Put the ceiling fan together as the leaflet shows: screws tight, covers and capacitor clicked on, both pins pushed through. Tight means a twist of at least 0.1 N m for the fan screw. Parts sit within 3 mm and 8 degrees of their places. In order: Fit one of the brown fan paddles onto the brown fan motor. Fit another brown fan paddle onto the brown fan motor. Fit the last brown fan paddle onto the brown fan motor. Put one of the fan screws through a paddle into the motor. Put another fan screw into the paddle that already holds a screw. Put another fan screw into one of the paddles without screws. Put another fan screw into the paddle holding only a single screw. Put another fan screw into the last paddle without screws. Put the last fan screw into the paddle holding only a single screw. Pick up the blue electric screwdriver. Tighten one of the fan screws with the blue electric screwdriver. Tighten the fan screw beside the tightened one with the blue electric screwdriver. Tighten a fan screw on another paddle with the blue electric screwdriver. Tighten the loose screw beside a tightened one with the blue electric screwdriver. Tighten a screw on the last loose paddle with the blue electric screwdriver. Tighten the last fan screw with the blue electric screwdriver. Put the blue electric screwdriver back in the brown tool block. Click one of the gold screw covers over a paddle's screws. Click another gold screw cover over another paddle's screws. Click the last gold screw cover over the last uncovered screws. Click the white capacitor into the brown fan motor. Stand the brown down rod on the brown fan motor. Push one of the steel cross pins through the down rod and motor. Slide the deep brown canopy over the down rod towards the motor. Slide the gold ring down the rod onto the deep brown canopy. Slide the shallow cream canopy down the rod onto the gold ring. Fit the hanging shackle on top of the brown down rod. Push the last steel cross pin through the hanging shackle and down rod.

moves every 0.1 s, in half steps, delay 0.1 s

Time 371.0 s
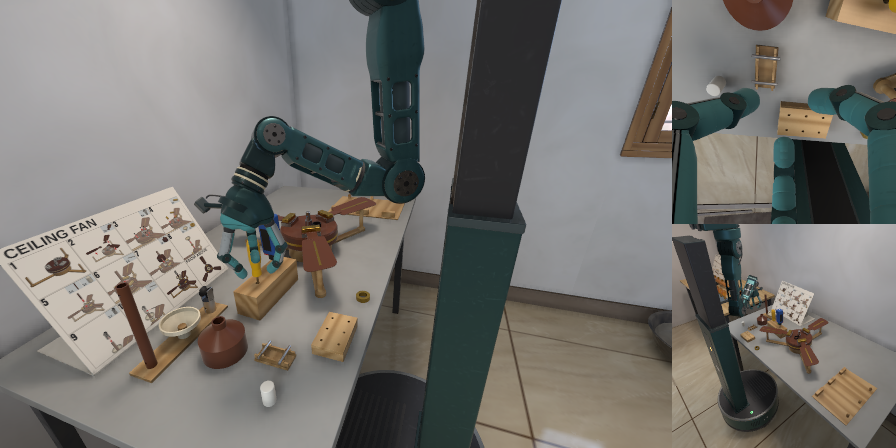C524 R462579372501600501565498576044t500470653i526515652m474515652e532543404

R516564401498480501500
R518572410498482501500
R518578420496484501500
R513582438496488501500
R506576458
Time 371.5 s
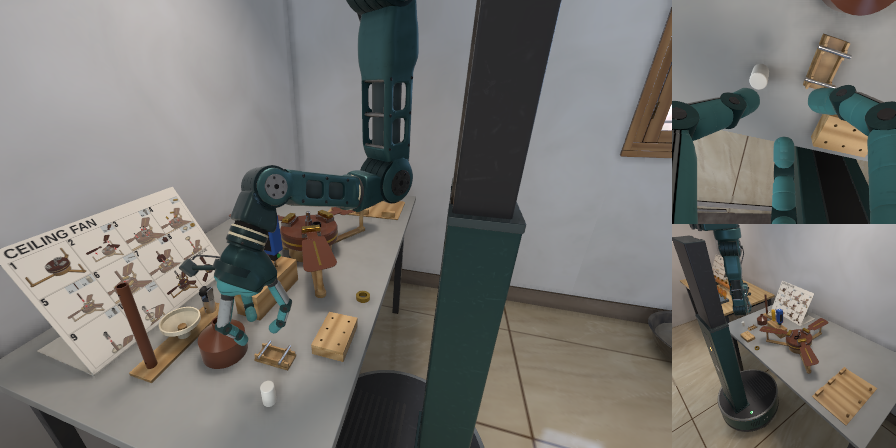C524 R466596349501600501551499586044t500470653i526515652m474515652e526543404

R503558478498498501500
R501538492
R500518497
hold
hold
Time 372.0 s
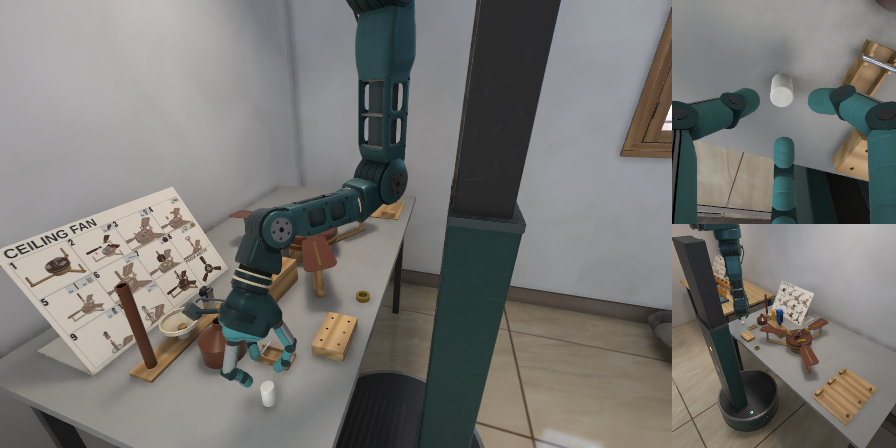C524 R467607344500600500550500587044t500470653i526515652m474515652e525543403

hold
R505522496500498500500
R509544496
R508554497
R503550498
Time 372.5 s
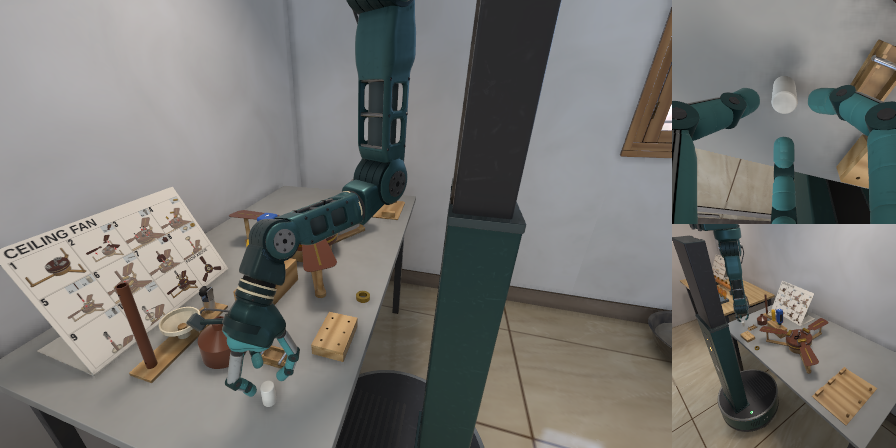C524 R468614344500600500549499587044t500470653i526515652m474515652e524543402

R502542499
R502530499
R500514500
hold
hold
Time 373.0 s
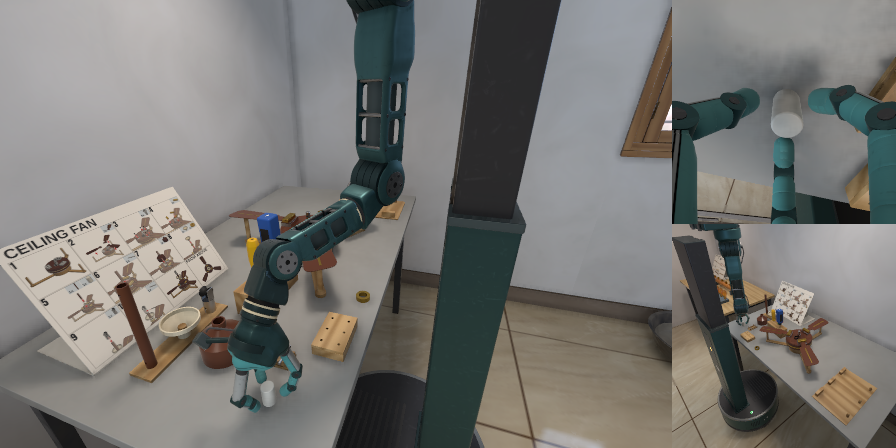C524 R468621343500600500549500587044t500470653i526515652m474515652e523543401

hold
Rt500506500i495497500m504497500
Rt500512500i491495500m509495500
Rt500512500i490494500m510494500
Rt500506500i490494500m510494500
Rt500505500i495497500m504498500
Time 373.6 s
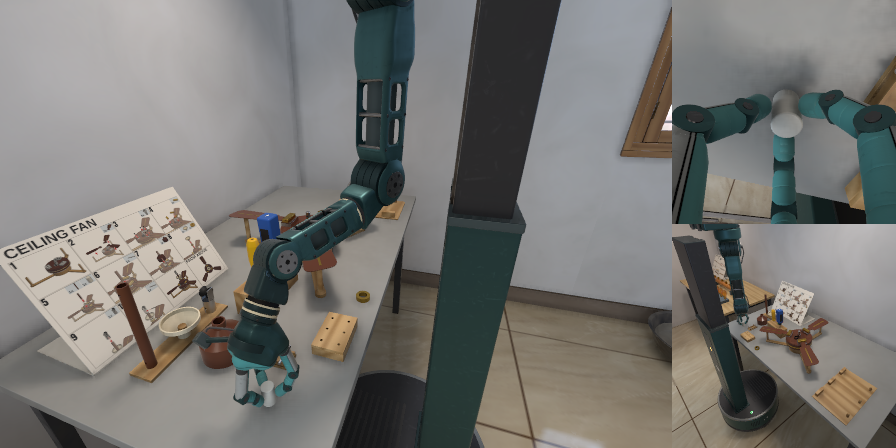C524 R468621343500600500549500587022t500481653i517510653m483510653e523543401

Rt500504498i495497497m505497497
R500502500t500513494i485491491m515491491
Rt500519489i476486484m524486484
R500500500t500518490i477487485
Rt500518490i476487484
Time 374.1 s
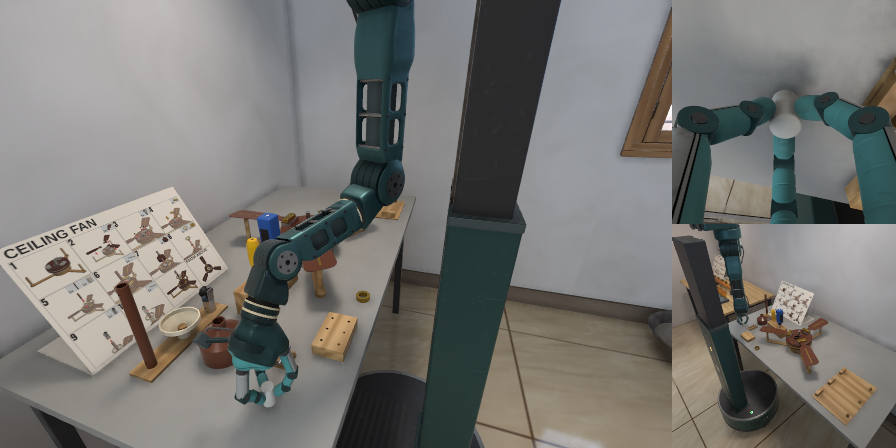C524 R468621343500600500549500587018t500484652i516509652m484509652e523543401

Rt500519489i475486483m525486483
Ri474486483m526485483
Rt500520489m526485482
R500484500i474485482m527485482
R498454501
R492426509
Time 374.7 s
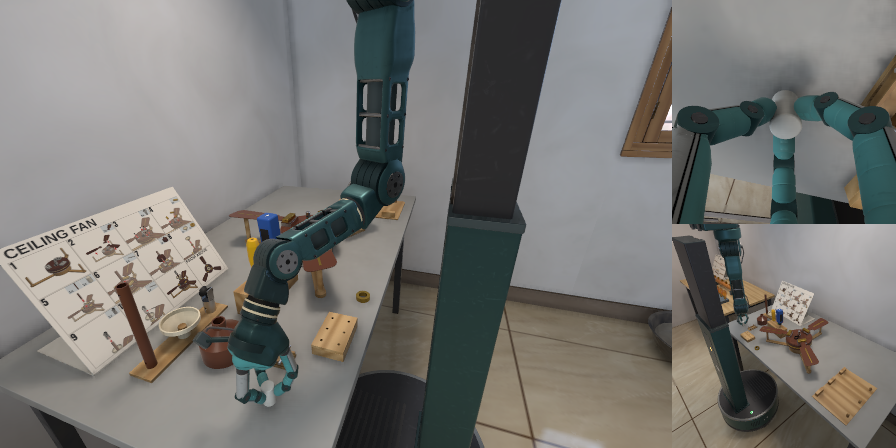C524 R468619343500600500549500587018t500484651i516509652m484509652e524543402

R483410520500502500500
R472408536500504500500
R461414551
R456424565502506499500
R452430576502508499500
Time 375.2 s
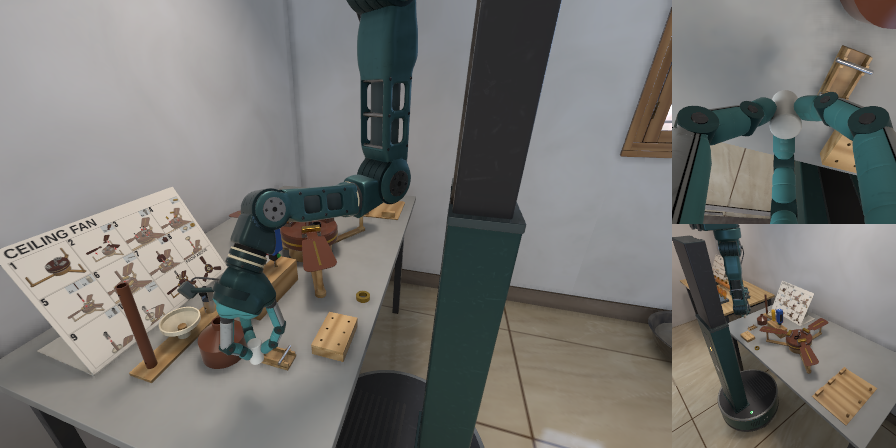C524 R462596352500600499551501586018t500484651i516509652m484509652e526543403

R452436583502508499500
R454440589502510499500
R455446593502510499500i473486482m527486482
R456452598502512499500i473486482m527486482
R456458598503512500500i473486482m527486482
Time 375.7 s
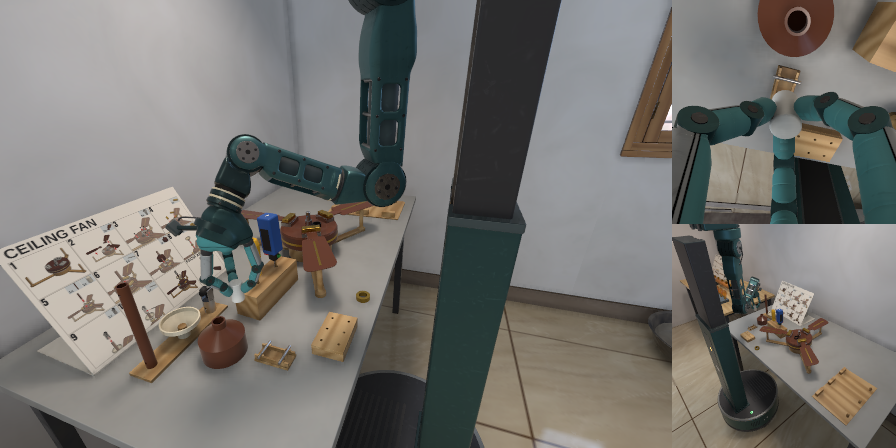C524 R450581375500600499558500582018t500484651i515509652m484509652e521543400

R458464598503512500500i473486482m527486482
R464470599500514500500i473486482m527486482
R469474603500516500500i473487482m527486482
R476476608502516499500i473487482m527486482
R482478610502516499500i473487482m527486482
